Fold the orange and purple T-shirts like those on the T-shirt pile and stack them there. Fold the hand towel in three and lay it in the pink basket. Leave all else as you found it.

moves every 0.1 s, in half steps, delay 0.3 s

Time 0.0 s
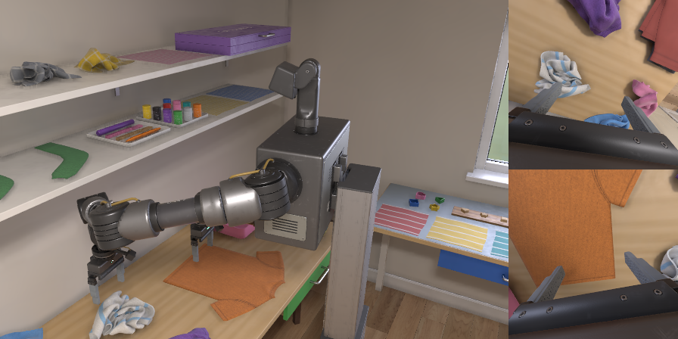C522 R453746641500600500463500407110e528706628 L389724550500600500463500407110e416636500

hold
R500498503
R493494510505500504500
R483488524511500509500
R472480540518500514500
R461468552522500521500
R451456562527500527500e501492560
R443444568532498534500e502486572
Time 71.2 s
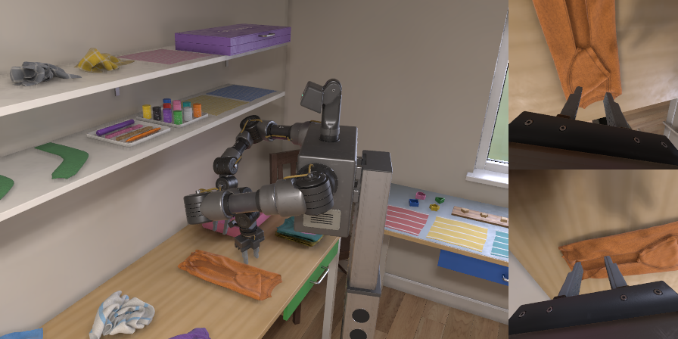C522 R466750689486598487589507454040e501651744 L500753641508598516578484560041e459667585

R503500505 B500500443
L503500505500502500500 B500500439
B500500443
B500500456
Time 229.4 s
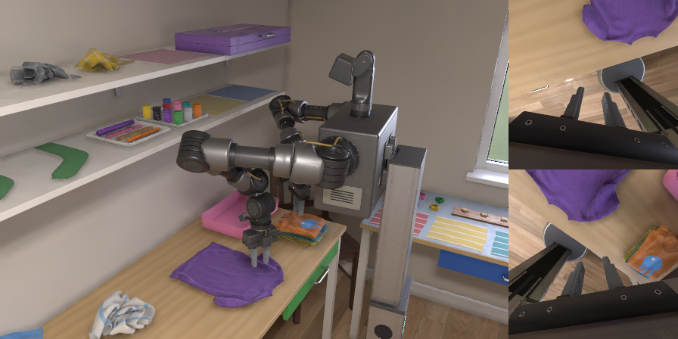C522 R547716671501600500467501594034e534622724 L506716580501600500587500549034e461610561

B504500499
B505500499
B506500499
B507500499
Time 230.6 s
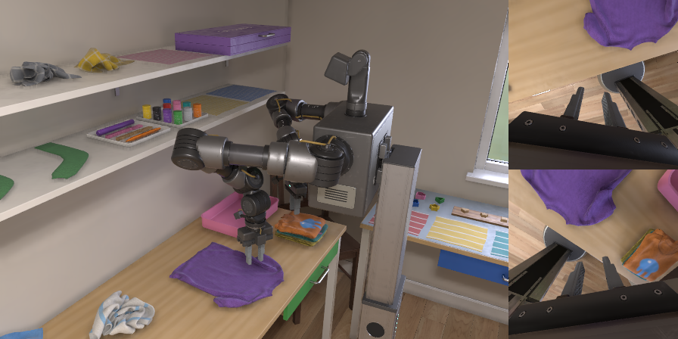C522 R543716674500600500467500594034e528622727 L502716583500600500587500549034e454610565

B511500498
B511500499
B511500499
B511500498
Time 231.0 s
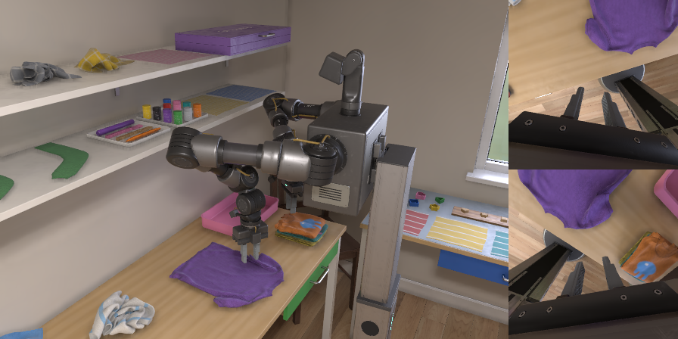C522 R539716676500600500468500595034e524622729 L498716585500600500588500548034e450610568

B511500498
B511500499
B511500499
B510500499
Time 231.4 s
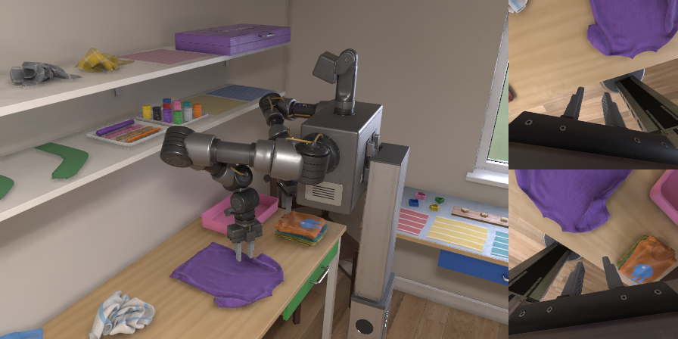C522 R535716678500600500468500595034e521622732 L493716587500600500588500548034e446610571

B509500498
B509500499
B508500499
B507500499
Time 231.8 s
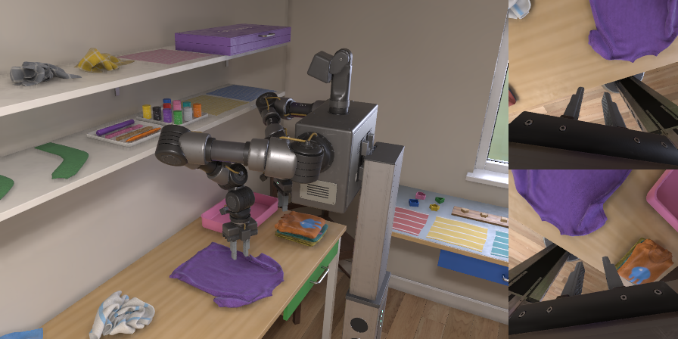C522 R531716680500600500469500595034e517622734 L489716589500600500588500547034e442610573

B507500499
B506500499
B505500499
B504500499
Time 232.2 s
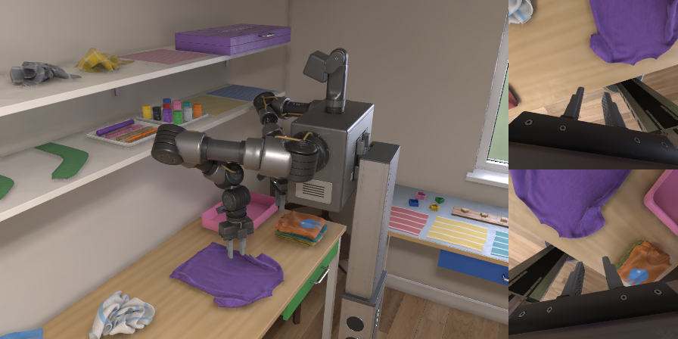C522 R529716682500600500469500595034e515622735 L487716591500600500588500547034e439610575

B504500500
hold
B502500500
hold
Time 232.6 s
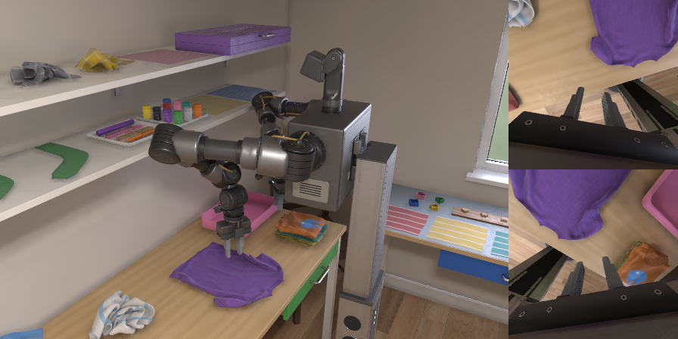C522 R527716683500600500469500595034e513622736 L485716592500600500588500547034e437610576

hold
hold
hold
hold
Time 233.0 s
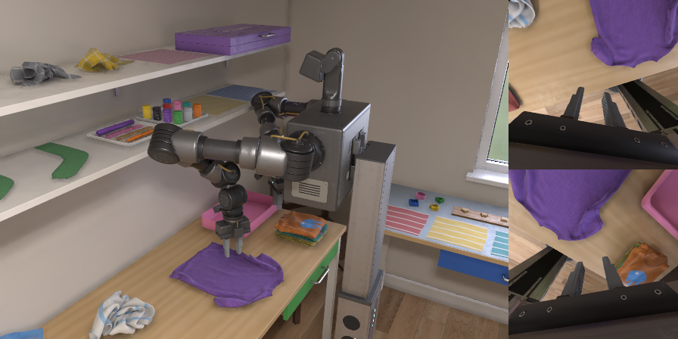C522 R527716683500600500469500595034e513622737 L484716592500600500588500547034e436610576

hold
hold
hold
hold
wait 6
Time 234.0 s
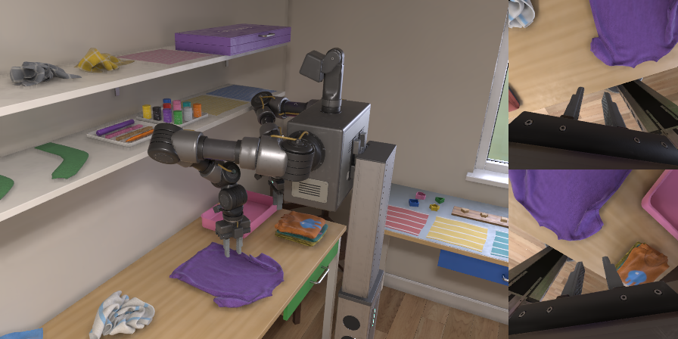C522 R527716683500600500469500595034e513622737 L484716592500600500588500547034e436610576

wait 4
R500504500 L500504500
R500514500e500514500 L500514500e500514500
R500528500e500528500 L500528500e500528500
R500540500e500542500 L500540500e500542500
R500552500e501552502 L500552500e499552498
R500550500e501550502 L500550500e499550498
R500548500e501548502 L500546500e500548500
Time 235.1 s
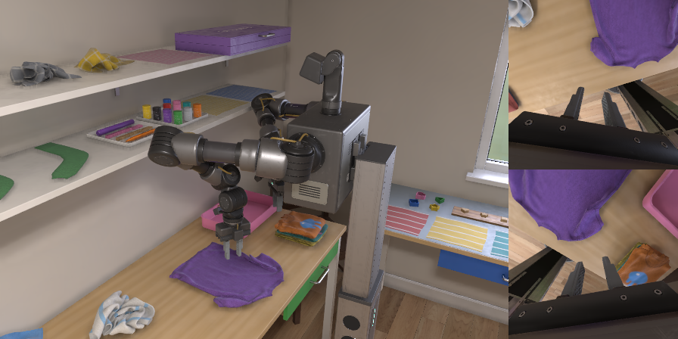C522 R527720683500600500469500595034e513628737 L484720592500600500588500547034e436615576

R498544501e500544500 L498544501e500544500
R501542502e500542500 L500544500e500544500
R500540500e500540500 L500542500e500542500
R500542500e500542500 L502542499e500542500
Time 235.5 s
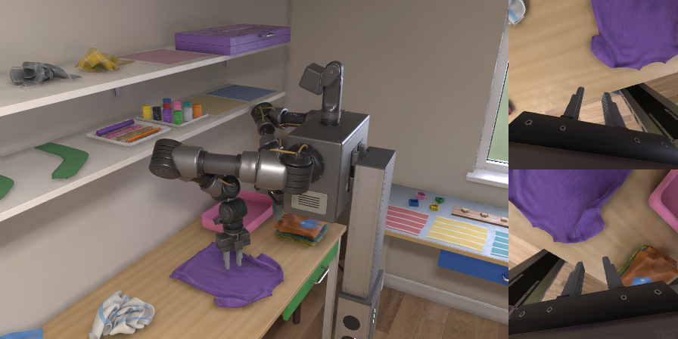C522 R527730683500600500469500595034e513638737 L484730592500600500588500547034e436625576

R500544500e500544500 L502542499e500544500
R500546500e500546500 L500546500e500546500
R500544500e500544500 L498544501e500544500
R500542500e500542500 L500542500e500542500
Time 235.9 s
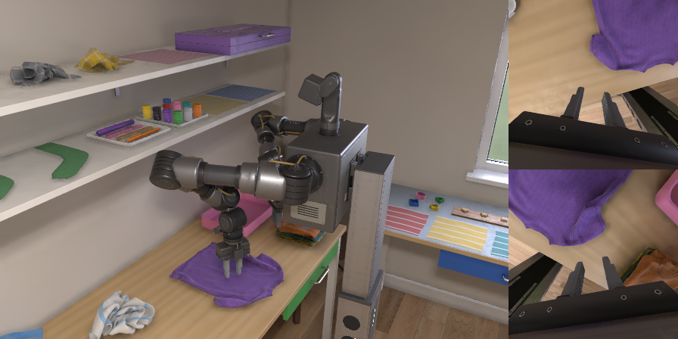C522 R527739683500600500469500595034e513647737 L484739592500600500588500547034e436634576

R502536499e499536498 L502536499e501536502
R502524499e496524498 L502524499e502524503
R500512500 L500512500
hold
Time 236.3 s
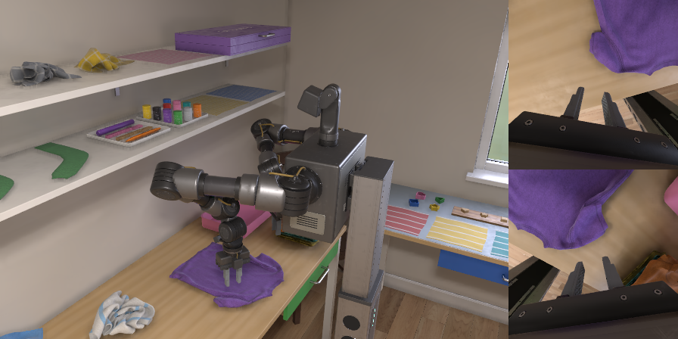C522 R527748683500600500469500595034e513655737 L484748592500600500588500547034e436643576

hold
hold
hold
L500500500
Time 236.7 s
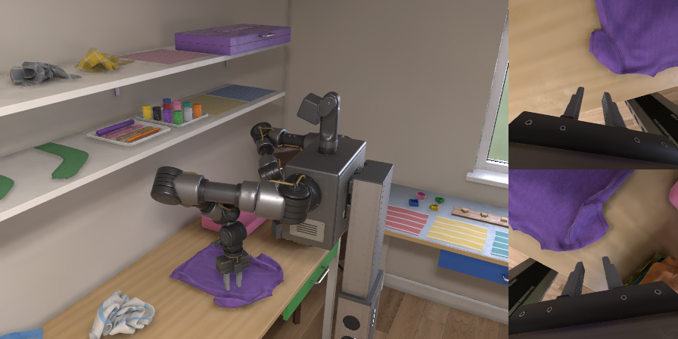C522 R527750683500600500469500595034e513656737 L484750592500600500588500547034e436644576

R500504500 L500504500
R500518500e500518500 L501518502e501518502
R502532499e500534500 L500532500e501532502
R502540499e499540498 L500540500e501538502
R500532500e499532498 L498532501e500532500
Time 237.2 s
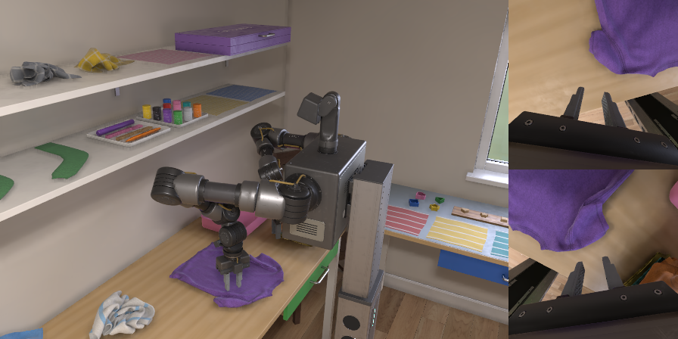C522 R527752683500600500469500595034e513658737 L484752592500600500588500547034e436646576

R500520500 L500520500
hold
hold
hold
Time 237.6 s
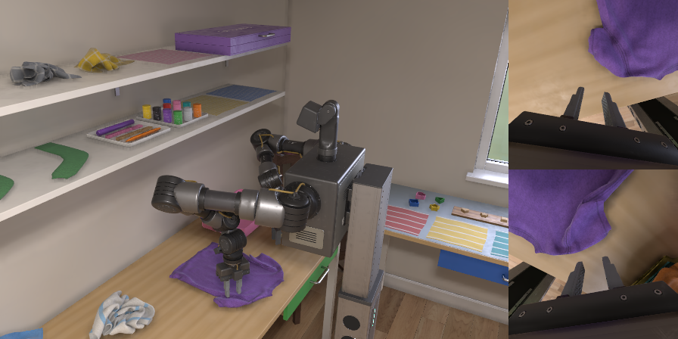C522 R527758683500600500469500595034e513665736 L484758592500600500588500547034e436652576

hold
hold
B507500499
B522500497
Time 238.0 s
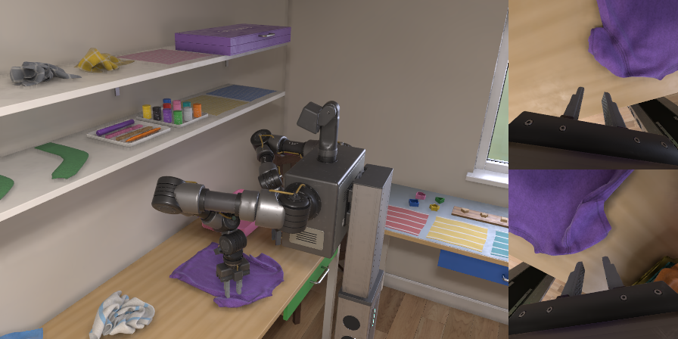C522 R527758683500600500469500595034e513665736 L484758592500600500588500547034e436652576

B536500495
B542500493
B539500493
B529500495
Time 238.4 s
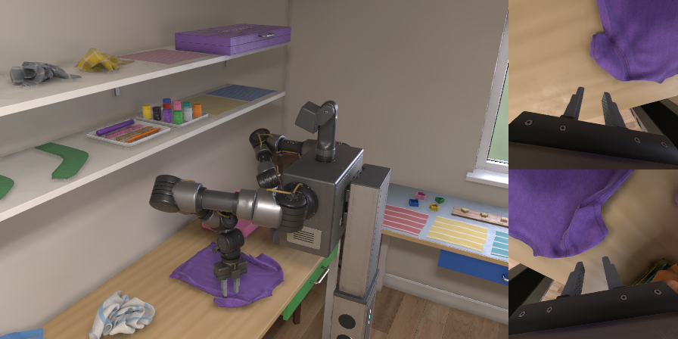C522 R521758686500600500470499595034e506665740 L478758596499600500589501546034e429652581

hold
hold
hold
hold
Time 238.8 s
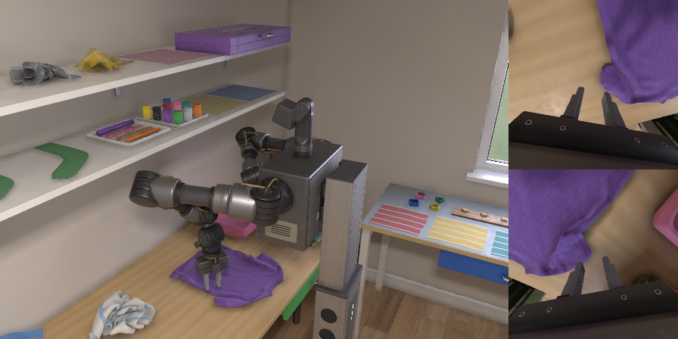C522 R509759694501600500471501596034e497665747 L464759604501600499589500545034e417652588

hold
hold
hold
hold
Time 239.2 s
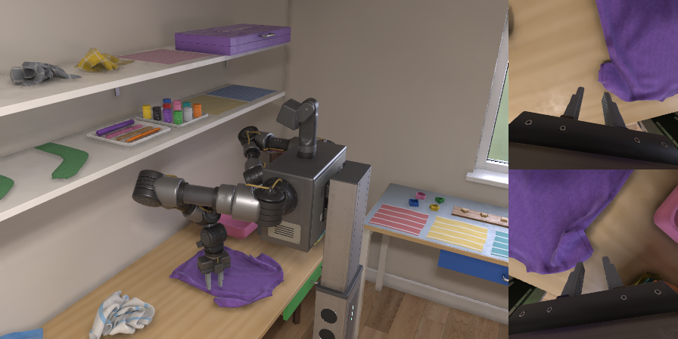C522 R511758693500600500471500596034e498665747 L466758603500600500589500545034e418652588

hold
hold
R496512498500496500500 L499512506500498500500e498522497
R497524492500492500503 L504526509500496500503e497546495
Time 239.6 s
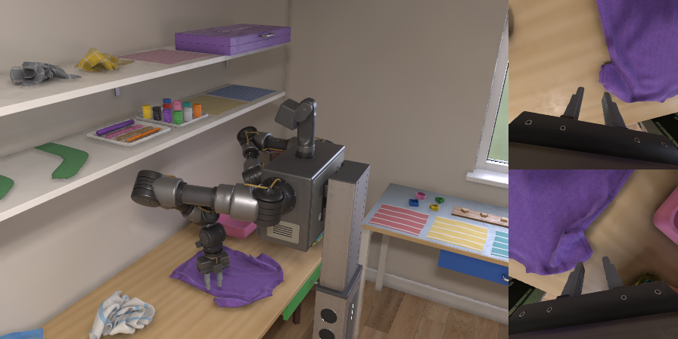C522 R511758693500600500471500596034e498665747 L466758603500600500589500545034e418652588

R498538487500488500500 L509540513500494500500e498568494
R498548484500486500496 L510548515500492500496e503578493
R498554484500484500500 L510552515500492500500e505580489
R498554487498486501500 L509552513500494500500e507578485
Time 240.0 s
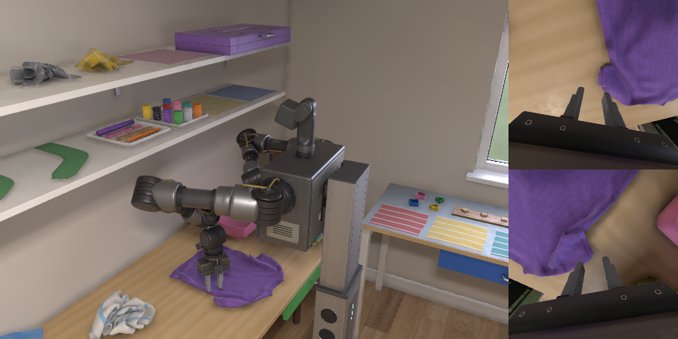C522 R510763691500600500466500594037e497669745 L467763605500600500588500547037e417660587

R499554488 L507552510500496500500e509576479
R501552492 L506550508e510572473
R501544494500498500500 L503542505
R499534498 L500532503
